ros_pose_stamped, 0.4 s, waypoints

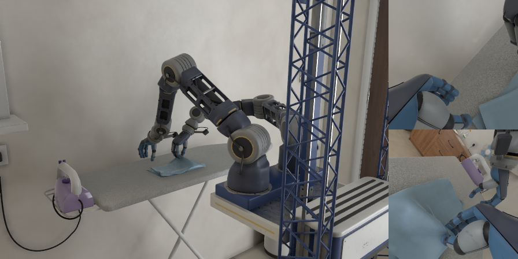R 762 14 925, 5 2 -100, 0 100 2, 4, tips 13 32 104, 18 48 105, 3 49 105, -11 44 103. L 793 169 944, 10 1 -99, -99 -8 -10, 36, tips 13 -15 105, 17 -63 106, 3 -64 105, -10 -64 102. Camera -619 1012 1498, 76 -60 -25, -62 -79 0
right_pose: {position: {x: 0.7617, y: 0.0143, z: 0.9247}, orientation: {x: -0.001, y: 1.000, z: 0.012, w: 0.026}}
right_gripper: {position: 0.0044}
right_thumb: {thumb_x: 0.0130, thumb_y: 0.0316, thumb_z: 0.1035}
right_index: {index_x: 0.0175, index_y: 0.0483, index_z: 0.1047}
right_middle: {middle_x: 0.0033, middle_y: 0.0490, middle_z: 0.1045}
right_ring: {ring_x: -0.0109, ring_y: 0.0439, ring_z: 0.1026}
left_pose: {position: {x: 0.7925, y: 0.1688, z: 0.9439}, orientation: {x: -0.734, y: 0.677, z: -0.035, w: 0.039}}
left_gripper: {position: 0.0359}
left_thumb: {thumb_x: 0.0127, thumb_y: -0.0151, thumb_z: 0.1045}
left_index: {index_x: 0.0173, index_y: -0.0635, index_z: 0.1055}
left_middle: {middle_x: 0.0032, middle_y: -0.0636, middle_z: 0.1053}
left_ring: {ring_x: -0.0104, ring_y: -0.0638, ring_z: 0.1022}

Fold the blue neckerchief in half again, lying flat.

right_pose: {position: {x: 0.7618, y: 0.0094, z: 0.9089}, orientation: {x: -0.001, y: 1.000, z: 0.012, w: 0.026}}
right_gripper: {position: 0.0050}
right_thumb: {thumb_x: 0.0130, thumb_y: 0.0306, thumb_z: 0.1045}
right_index: {index_x: 0.0175, index_y: 0.0482, index_z: 0.1057}
right_middle: {middle_x: 0.0033, middle_y: 0.0490, middle_z: 0.1055}
right_ring: {ring_x: -0.0109, ring_y: 0.0438, ring_z: 0.1026}
left_pose: {position: {x: 0.7925, y: 0.1689, z: 0.9438}, orientation: {x: -0.734, y: 0.677, z: -0.035, w: 0.039}}
left_gripper: {position: 0.0357}
left_thumb: {thumb_x: 0.0129, thumb_y: -0.0150, thumb_z: 0.1045}
left_middle: {middle_x: 0.0032, middle_y: -0.0637, middle_z: 0.1053}
left_ring: {ring_x: -0.0104, ring_y: -0.0638, ring_z: 0.1021}
